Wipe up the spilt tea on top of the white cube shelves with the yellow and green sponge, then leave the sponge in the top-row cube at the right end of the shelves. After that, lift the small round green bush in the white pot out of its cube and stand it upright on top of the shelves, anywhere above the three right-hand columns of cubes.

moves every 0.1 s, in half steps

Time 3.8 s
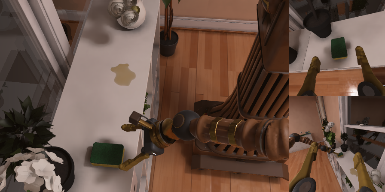C558 R529594434447507416422536552100e591587550 L474684328425566502503500600100e577604300

hold
L504498495
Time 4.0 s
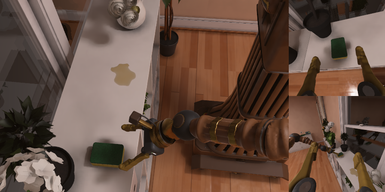C558 R529594434447507416422536552100e591587550 L474684328425566502503500600100e577604300

L493510497498502497500
L480522499498504494497
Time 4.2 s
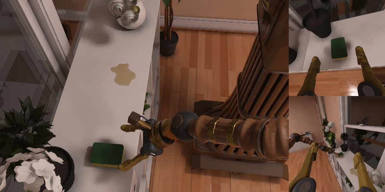C558 R529594434447507416422536552100e591587550 L473685328425566502503500600100e576604300

L468532500500506493500
L465538502500504493494
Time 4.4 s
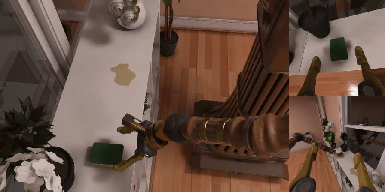C558 R528594434447507416422536552100e591587550 L470689329427568504505500600094e571604303

L467540501499504496500
L470540502499502498496
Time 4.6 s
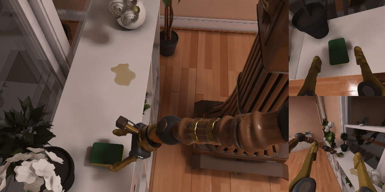C558 R529594434447507416422536552100e591587550 L466692329428569504506500600091e566605306

L471540500
L473540499500500500497
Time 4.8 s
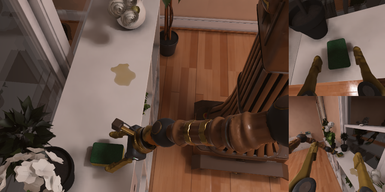C558 R529594434447507416422536552100e591587550 L463696329428569504506500600087e563607308

L474536498
L480530499
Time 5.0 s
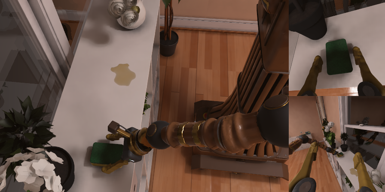C558 R529594434447507416422536552100e591587550 L460699329428570504506500600086e560610310

L490518500
hold
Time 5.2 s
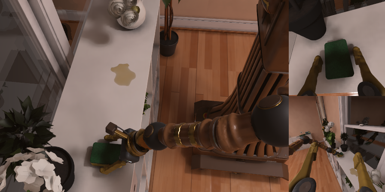C558 R528594434447507416422536552100e591587550 L459701330428569505506500600086e558612311

hold
L507498495500500500460
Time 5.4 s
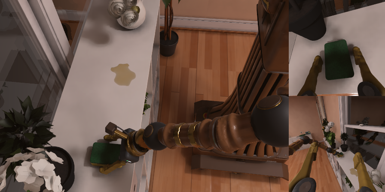C558 R529594434447507416422536552100e591587550 L459701330428569505506500600086e558613311

L507500495500500500460
L507500495500500500460
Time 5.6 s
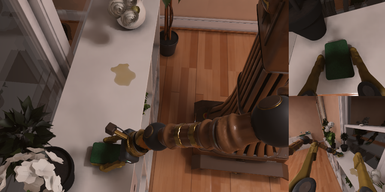C558 R529594434447507416422536552100e591587550 L459701330428569505507500600062e558613311

L508500497500500500466
hold
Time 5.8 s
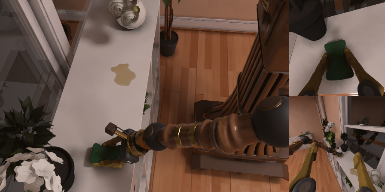C558 R529594434447507416422536552100e591587550 L459701330428569505507500600040e558613311

hold
hold
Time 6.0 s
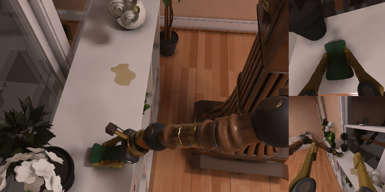C558 R529594434447507416422536552100e590587550 L459701329428569505507500600040e559613311

hold
hold
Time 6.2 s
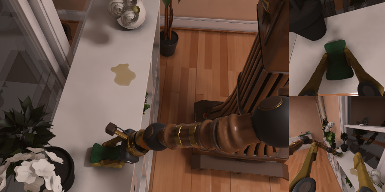C558 R529594434447507416422536552100e590587550 L459701330428569505507500600040e559613311

hold
hold
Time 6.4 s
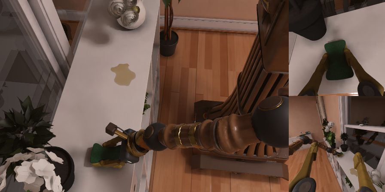C558 R529594434447507416422536552100e591587550 L459701330428569505507500600040e559613311

hold
L508480512499502498500
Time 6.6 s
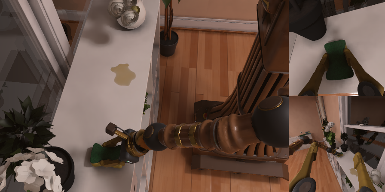C558 R529594434447507416422536552100e591587550 L459701330428569505507500600040e559613311

L510460529499506498500
L516448562500516500500
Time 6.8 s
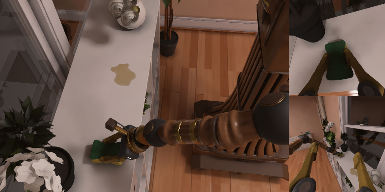C558 R528594434447507416422536552100e590587550 L459697333428569507509500600039e558610311

L522452592500524500500
L526464616500532500500
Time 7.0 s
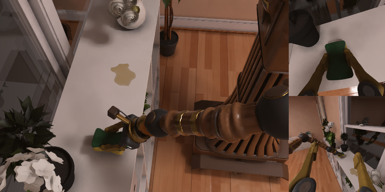C558 R529594434447507416422536552100e590587550 L461693341429569512517500599039e559606312

L525476628499534498500
L529486633499536498500
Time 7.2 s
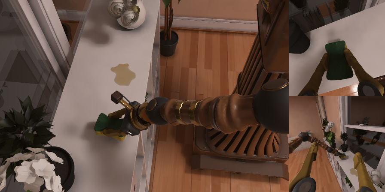C558 R529594434447507416422536552100e590587550 L463691353431569519527500596039e558604314

L529492638500536500500
L531498637500536500500
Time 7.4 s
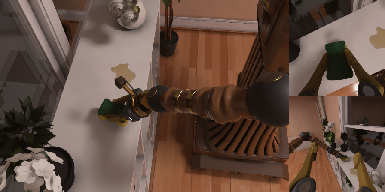C558 R529594434447507416422536552100e590587550 L465691365433569527537501593039e555603317

L533500635500536500500
L534504637500536500500
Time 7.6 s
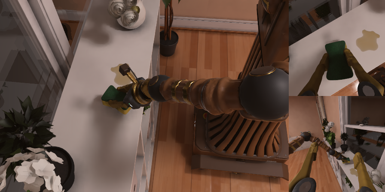C558 R529594434447507416422536552100e591587550 L467691377436570533547501588039e552603320

L534506634502536499500
L537510630502534499500
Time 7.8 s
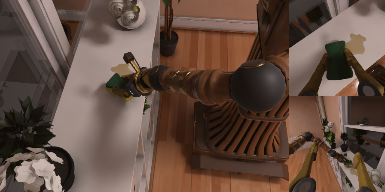C558 R529594434447507416422536552100e591587550 L470691389440570540556500583039e549603324

L538512625500532500500
L539516619500530500500
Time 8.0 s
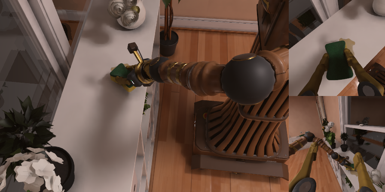C558 R529594434447507416422536552100e591587550 L473693400445570546564501577039e546604329

L538518612500528500500
L538520600502526499500
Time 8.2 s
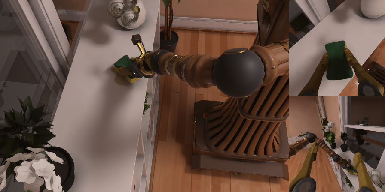C558 R529594434447507416422536552100e591587550 L476694410449570550570501571039e543605333

L536520591502524499500
L533518577500520500500
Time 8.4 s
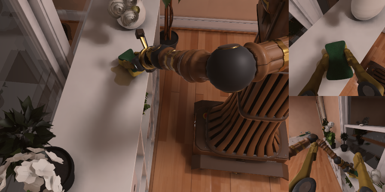C558 R529594434447507416422536552100e591587550 L478696418453570554575500566039e540607338

L529518563500516500500
L519512538
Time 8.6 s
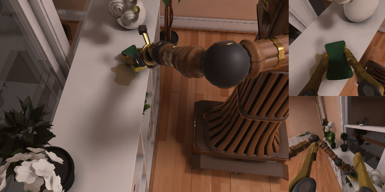C558 R529594434447507416422536552100e591587550 L480698423455570556578500563039e538609341

L511506516
hold
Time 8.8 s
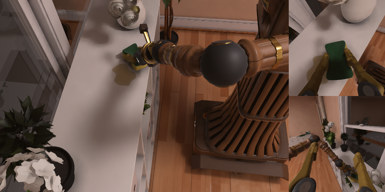C558 R529594434447507416422536552100e591587550 L481698424455570556579500562039e538609343

L506500498
hold
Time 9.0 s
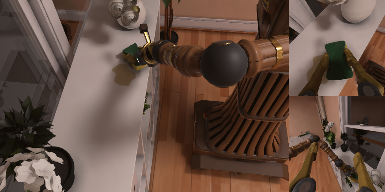C558 R529594434447507416422536552100e591587550 L481698424456570556579500562039e538609342

hold
hold
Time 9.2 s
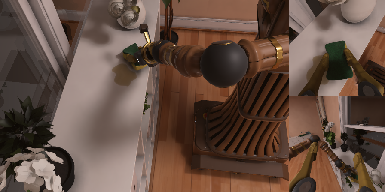C558 R529594434447507416422536552100e591587550 L481698424456570556579500562039e538610342

hold
L504502499
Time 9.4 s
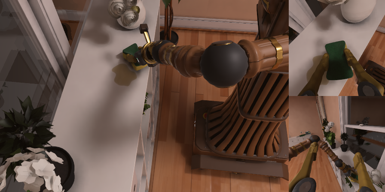C558 R529594434447507416422536552100e591587550 L481698424456570556579500562039e538610342

hold
L504502499
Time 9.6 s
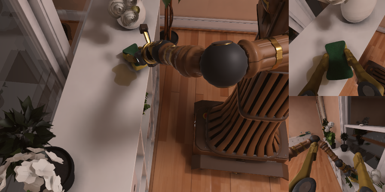C558 R529594434447507416422536552100e591587550 L481698424456570556579500562039e538610342

hold
hold
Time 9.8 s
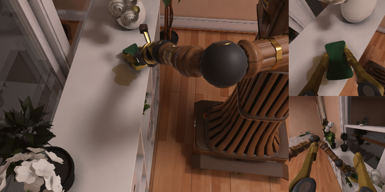C558 R529594434447507416422536552100e591587550 L481698424455570556579500562039e538610342

L497512492
L490524485
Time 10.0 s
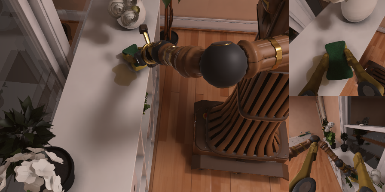C558 R529594434447507416422536552100e591587550 L480699424456570556579500562039e538610342

L477526474
L467518467
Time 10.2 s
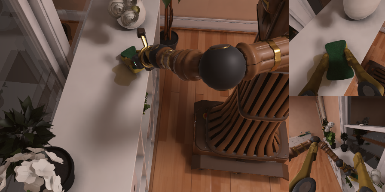C558 R529594434447507416422536552100e591587550 L478701422456569557579500562040e538612342

L455512456
L445508448
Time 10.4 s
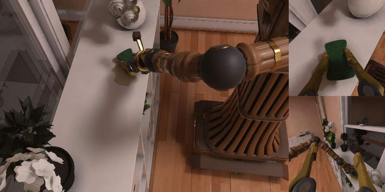C558 R529594434447507416422536552100e591587550 L475702420456569557579500562040e537613342

L439506443
L436504442
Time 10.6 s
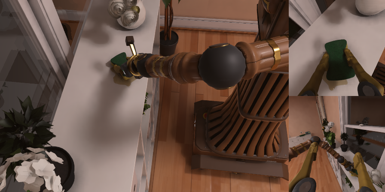C558 R529594434447507416422536552100e591587550 L468702414456569557579500562040e537612343

L437504441e482530541
L439504440e482534544
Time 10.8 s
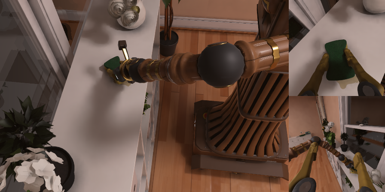C558 R529594434447507416422536552100e591587550 L462702410456569557579500561040e537612344

L449504440e486536536
L461502440
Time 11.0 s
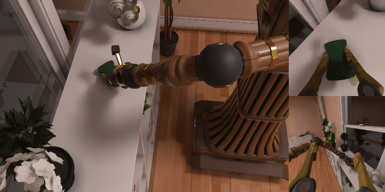C558 R529594434447507416422536552100e591587550 L458702405456569557579500561040e537613345

L490504439
L520504440
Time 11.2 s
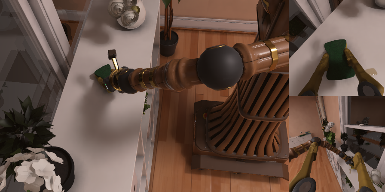C558 R529594434447507416422536552100e591587550 L456702402456569557579500562040e537614344

L546504458
L559504483
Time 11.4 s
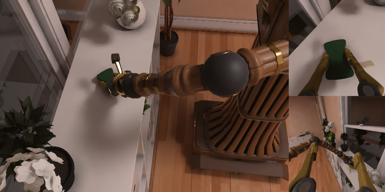C558 R529594434447507416422536552100e591587550 L460702398455569557579500562040e539613339

L568504514
L571504536
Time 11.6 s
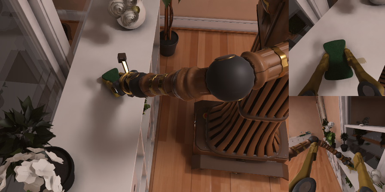C558 R529594434447507416422536552100e591587550 L465702399455569556578501562040e540612336

L575504548
L574504551
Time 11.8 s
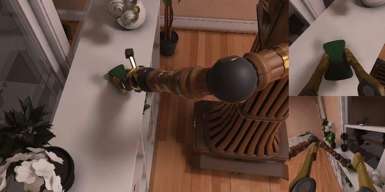C558 R529594434447507416422536552100e591587550 L470702403455569556578501562040e541612334

L575504553
L574504554
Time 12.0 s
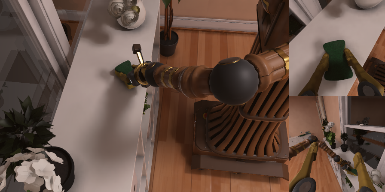C558 R529594434447507416422536552100e591587550 L476702408455569556578501562040e542612333

L567504548
L560504541
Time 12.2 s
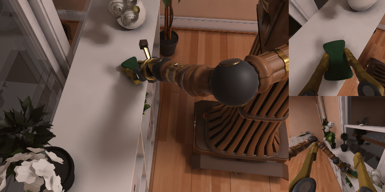C558 R529594434447507416422536552100e591587550 L481702412455569556578501562040e542612333

L541504528
hold
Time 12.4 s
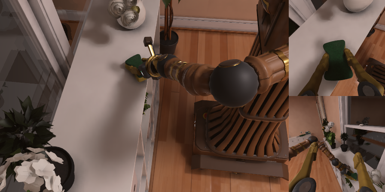C558 R529594434447507416422536552100e591587550 L484702414455569556578501562040e542613333

hold
hold
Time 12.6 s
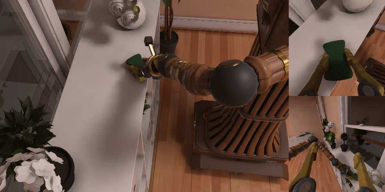C558 R529594434447507416422536552100e591587550 L484702414455569556578501562040e542613333

hold
L521486505
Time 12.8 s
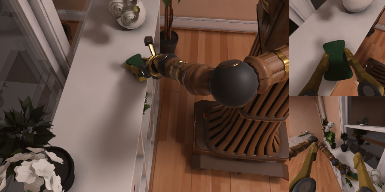C558 R529594434447507416422536552100e591587550 L484702414455569556578501562040e542613333

L537468511500502500500
L566466522500504500500
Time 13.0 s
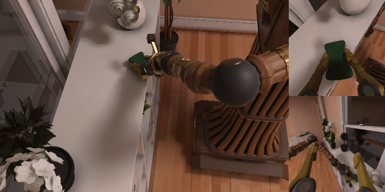C558 R528594434447507416422536552100e591587550 L487699415455569556579501562039e542611332

L592476534499506498500
L611494545499508498500
